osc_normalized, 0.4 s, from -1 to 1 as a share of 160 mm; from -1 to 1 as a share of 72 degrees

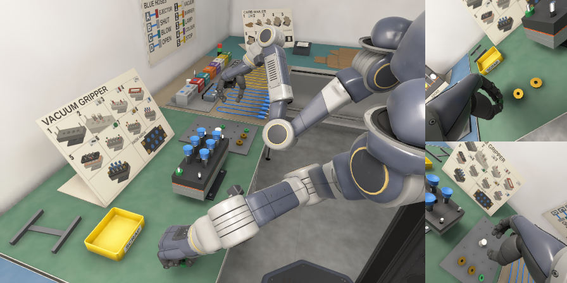R 490 -248 993, 1 0 -100, 98 21 1, 32, tips 15 23 124, 24 70 125, 7 70 126, -10 40 66, -21 39 60. L 402 286 848, 0 0 -100, -100 0 0, 7, tips 15 -34 124, 24 -55 126, 7 -57 125, -10 -42 59, -21 -40 54. Base. Camera 210 572 1411, 32 -75 -57, -92 -40 0

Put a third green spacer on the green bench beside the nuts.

[0.000, 0.000, 0.000, 0.000, 0.000, 0.000, 0.33, 0.000, 0.000, 0.000, 0.000, 0.000, 0.000, 0.000, 0.000, 0.000, 0.000, 0.000, 0.000, 0.000, 0.000, 0.000, -0.005, 0.007, -0.129, 0.000, 0.000, 0.000, 1.00, 0.000, 0.000, 0.000, 0.000, 0.000, 0.000, 0.000, 0.000, 0.000, 0.000, 0.000, 0.000, 0.000, 0.000, 0.000, 0.000, 0.000, 0.000]
